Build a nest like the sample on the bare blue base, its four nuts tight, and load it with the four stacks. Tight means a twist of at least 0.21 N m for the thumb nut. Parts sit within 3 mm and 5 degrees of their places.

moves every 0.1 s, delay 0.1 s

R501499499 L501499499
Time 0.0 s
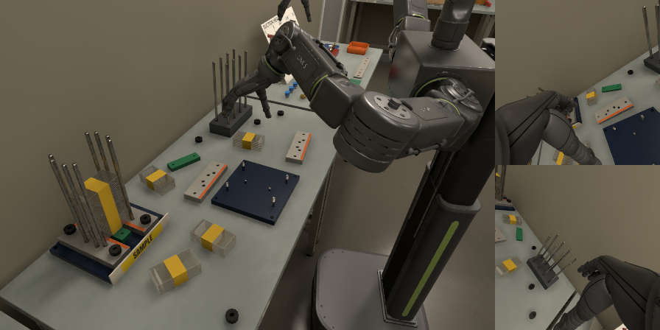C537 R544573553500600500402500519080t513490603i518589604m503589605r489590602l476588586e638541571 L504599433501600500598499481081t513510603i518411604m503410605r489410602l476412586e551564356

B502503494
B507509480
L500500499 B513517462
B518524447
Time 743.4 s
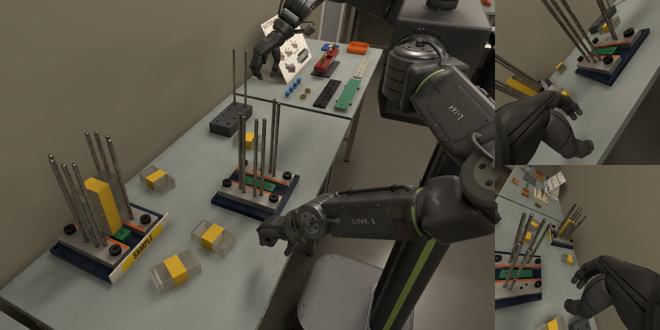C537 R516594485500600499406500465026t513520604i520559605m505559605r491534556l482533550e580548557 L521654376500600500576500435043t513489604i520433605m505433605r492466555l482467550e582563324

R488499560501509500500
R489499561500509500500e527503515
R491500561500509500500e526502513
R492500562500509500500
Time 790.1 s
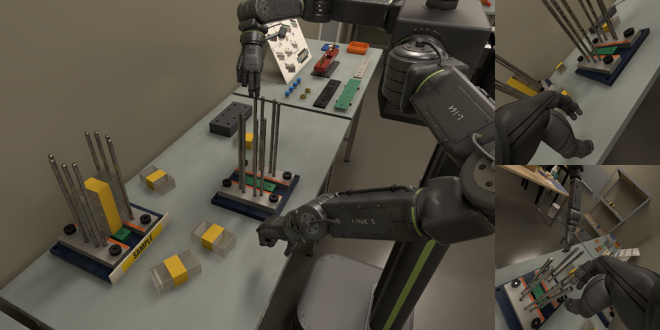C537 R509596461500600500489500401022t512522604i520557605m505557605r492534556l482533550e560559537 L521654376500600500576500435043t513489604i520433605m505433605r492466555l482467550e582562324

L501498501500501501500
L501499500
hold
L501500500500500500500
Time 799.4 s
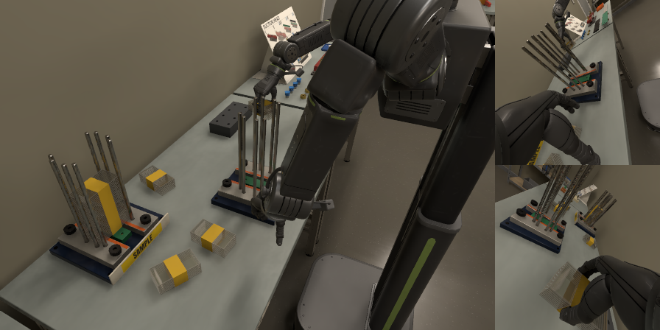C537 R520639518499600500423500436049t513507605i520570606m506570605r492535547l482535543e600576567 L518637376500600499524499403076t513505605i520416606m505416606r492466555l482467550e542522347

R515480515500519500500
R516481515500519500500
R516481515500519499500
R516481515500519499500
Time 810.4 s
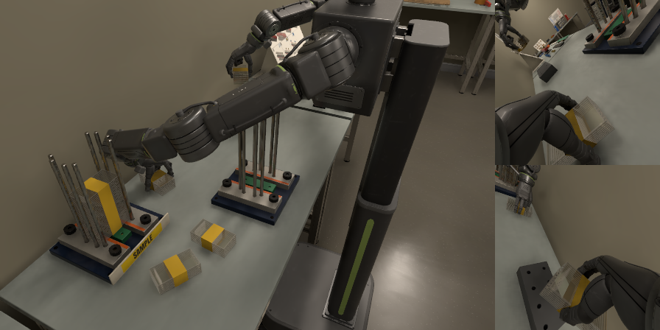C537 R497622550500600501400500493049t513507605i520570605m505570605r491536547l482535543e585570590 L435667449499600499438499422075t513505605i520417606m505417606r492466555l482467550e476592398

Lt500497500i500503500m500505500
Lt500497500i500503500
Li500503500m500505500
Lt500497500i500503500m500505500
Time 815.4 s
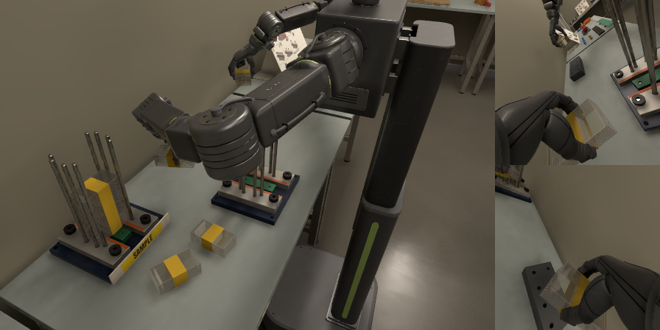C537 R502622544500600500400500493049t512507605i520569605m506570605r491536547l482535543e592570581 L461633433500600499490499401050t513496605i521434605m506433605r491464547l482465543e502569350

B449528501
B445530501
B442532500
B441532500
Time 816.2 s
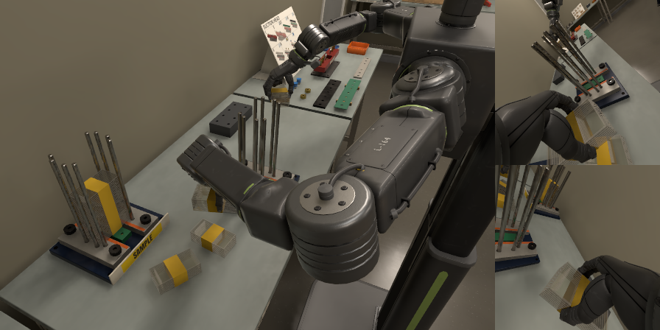C537 R532621503499600501400500493049t512507605i520569605m506570605r491536547l482535543e620570543 L491632391500600499490499401050t513496605i521434605m506433605r491464547l482465543e530570312

B464519500
B474514500
B485509500
hold
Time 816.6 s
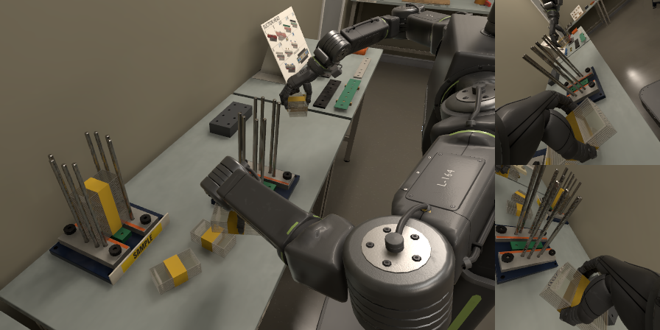C537 R543621488499600501400499493049t512507605i520569605m506570605r491536547l482535543e630570529 L502632377500600499490499401050t513496605i520434605m505433605r491464547l482465543e540570299

hold
hold
hold
hold
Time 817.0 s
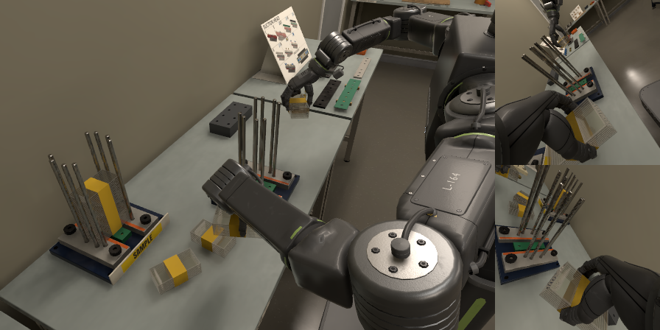C537 R543622488500600500400500493049t512507605i520569605m506570605r491536547l482535543e631570528 L502633377500600499490499401050t513496605i520434605m505433605r491464547l482465543e541570297

hold
Rt503522497
hold
hold
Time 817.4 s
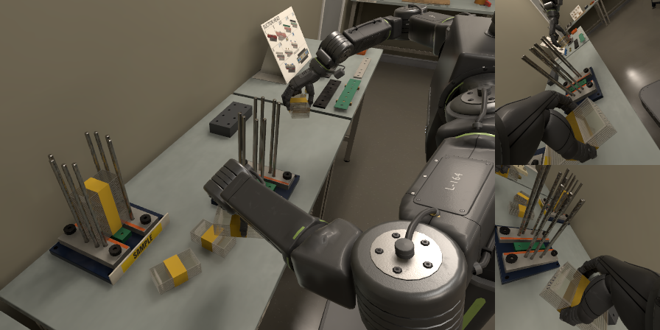C537 R543621487499600501400500493049t513507605i520570605m506569605r491536547l482535543e631570528 L503632376500600499490499401050t513496605i520434605m505433605r491464547l482465543e541569297

hold
hold
hold
Rt500522497m499489498 L501496503502500500500
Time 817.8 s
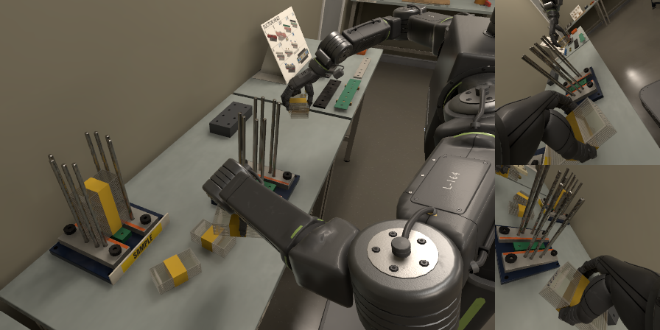C537 R543622488500600501400500493049t514507605i520570605m506569605r491536547l482535543e631570528 L502632376500600499490499401050t513496605i520434605m505433605r491464547l482465543e541569297

L500493507505500501500
L498486514510500501500
L497479520514500502500
L496472526519499503500
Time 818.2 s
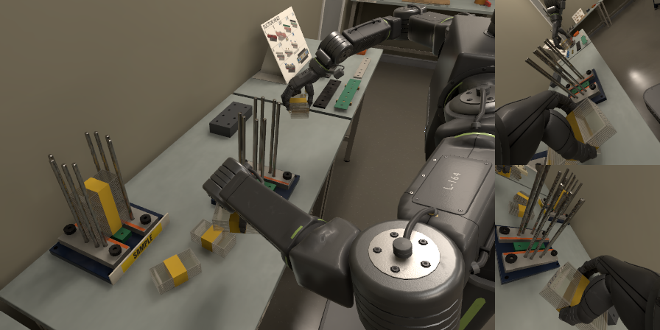C537 R543622488500600501400500493049t514507605i520570605m505569605r491536547l482535543e631570528 L502630379499600504490504401050t513496605i520434605m505433605r491464547l482465543e541569297

L495467529521498504500
L492463528522497505500
L491461526522495505500
Rt499522497m500489498 L489461524522494505500
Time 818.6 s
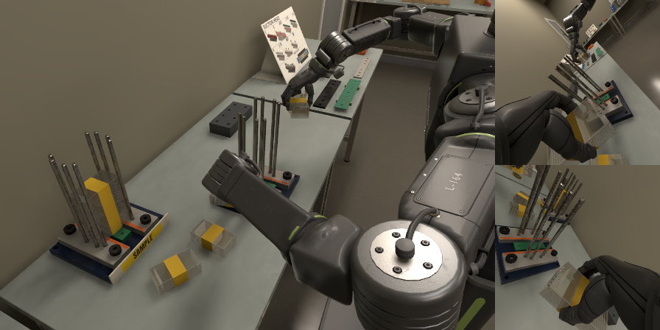C537 R543622488500600501400500493049t513507605i520570605m505569605r491536547l482535543e631570528 L500620389495596527491526404050t513496605i520434605m505433605r491464547l482465543e541569297

L487462522521492505500
L484462519519491505500
L482462516518490505500
L481463513516489505500
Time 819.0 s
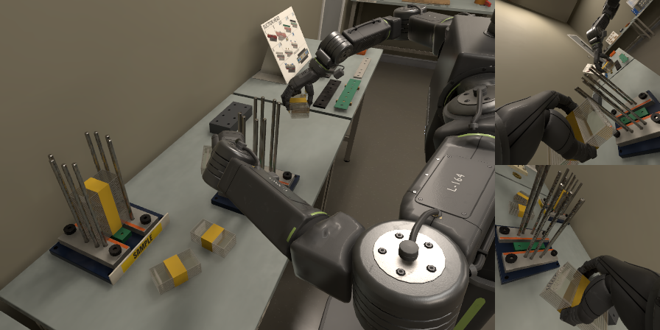C537 R543622488500600501400500493049t512507605i520570605m505570605r491536547l482535543e631570528 L494606397486586548496548413050t513496605i520434605m505433605r491464547l482465543e541570297

L481464510515488505500
L481464508513487504500
L480466505512487503500
L480469503511486502500
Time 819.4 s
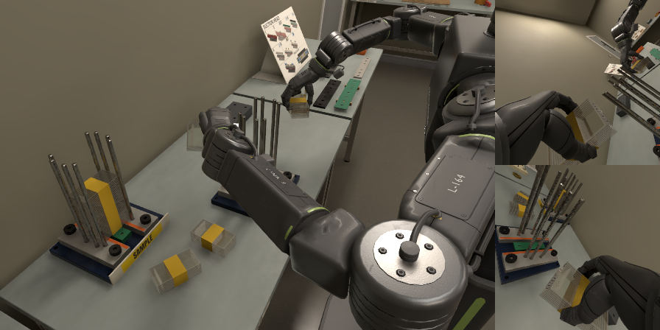C537 R543622488500600501400500493049t512507605i520570605m505570605r491536547l482535543e631570528 L487594402474576560505563423050t513496605i520434605m505433605r491464547l482465543e541570297

L479473500509485502500
L480477498507485501500
L481479497506485500500
Rt502522497 L483483496504486499500
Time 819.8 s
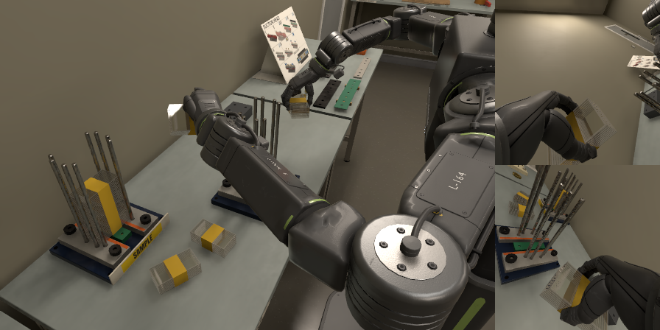C537 R543622488500600501400500493049t512507605i520570605m505570605r491536547l482535543e631570528 L479584402462568563516571432050t513496605i520434605m505433605r491464547l482465543e540568298

L485485495503487499500
L486488492501488498500
L486491489500487497500
L486494487498487496500
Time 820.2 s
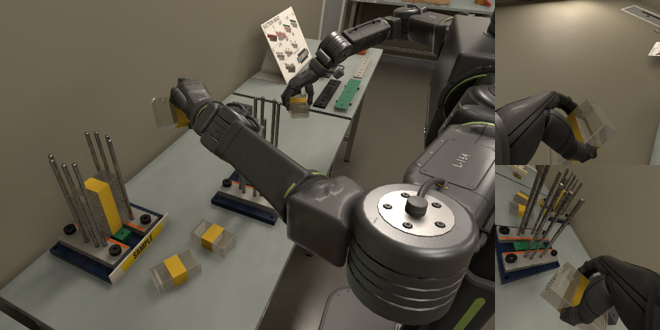C537 R543622488500600501400500493049t512507605i520570605m505570605r491536547l482535543e631570528 L473579401454566559527574438050t513496605i520434605m505433605r491464547l482465543e539558299

L486496486497486495500e500471505
L489498487495487494500e501473506
L492500487494488493500e501477505
L495502488493489492500e501483504
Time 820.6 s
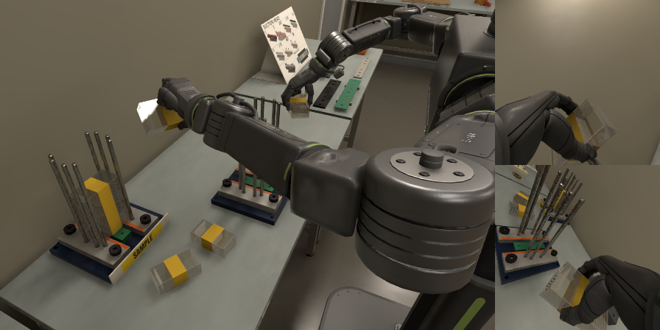C537 R543622488500600501400500493049t512507605i520570605m505570605r491536547l482535543e631570528 L468577397450570550541571442050t513496605i520434605m505433605r491464547l482465543e539548300

L498504488492490491500e501489502
L502507488492492489500e501493501
L504508488491494488500e502495500
L507508489490495488500e501495501
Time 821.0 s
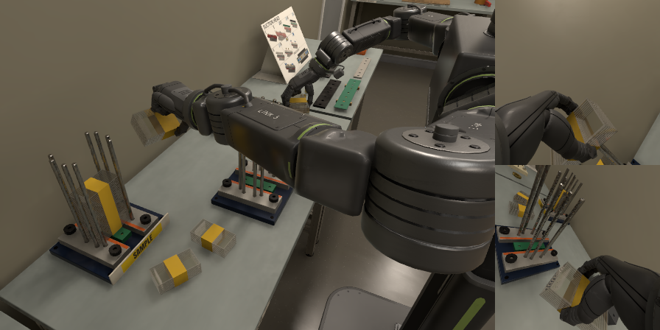C537 R543622488500600501400500493049t512507605i520570605m505570605r491536547l482535543e631570528 L466579392452579538555561442050t513496605i520434605m505433605r491464547l482465543e540544300

L511509490489497487500e501495501
L515509491489499487500t500478498e501494501
L518511491489500486500e502495500
L521510492489502486500e501497500
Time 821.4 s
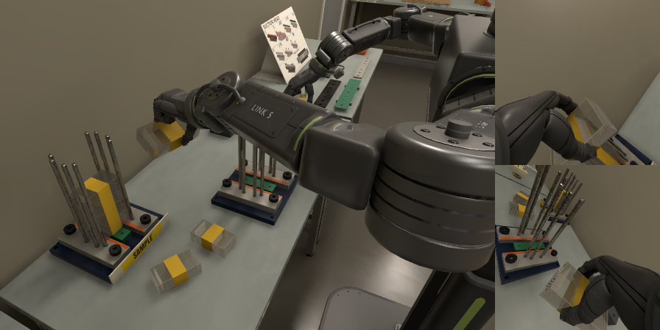C537 R543622488500600501400500493049t512507605i520570605m505570605r491536547l482535543e631570528 L469583388463589526566544439049t513496605i520434605m505433605r491464547l482465543e541542300

L524510493489504485500e501499500
L528509493489506484500e500502499
L531508493489508484500e500504499
L532506494490509485500e500506498
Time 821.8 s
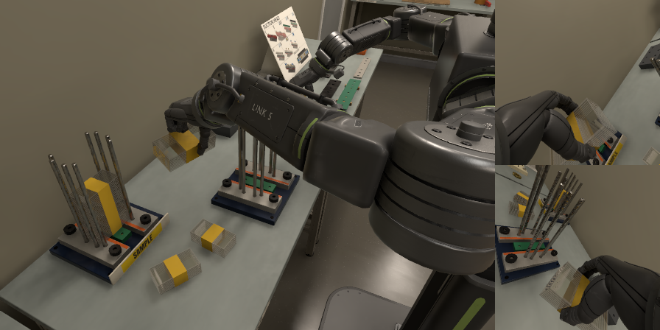C537 R543622488500600501400500493049t512507605i520570605m505570605r491536547l482535543e631570528 L477587385480597515569524432049t512496605i520434605m505433605r491464547l482465543e542542299

L531505494491509486500e499507499
L526503495493508488500e499507499
L520501496495507491500e498505500
L513500497497505494500e499503500
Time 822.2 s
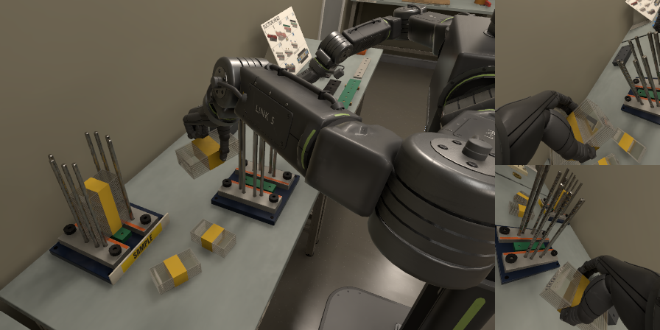C537 R543622488500600501400500493049t512507605i520570605m505570605r491536547l482535543e631570528 L488589382498600505564505424049t512496605i520434605m506433605r491464547l482465543e542545298

Le499501501
Lt502479498m499509498
hold
hold
